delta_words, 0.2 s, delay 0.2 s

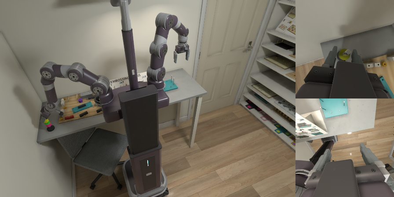R 232 707 1295, 0 100 0, 94 0 34, 94. L -850 968 953, -65 76 7, 11 0 99, 48. Base. Camera 1094, -3 65 76, 100 5 0

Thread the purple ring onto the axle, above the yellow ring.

R right 0 tipaway 0 L right 14 up 2 near 2 tipaway 0 B500500500
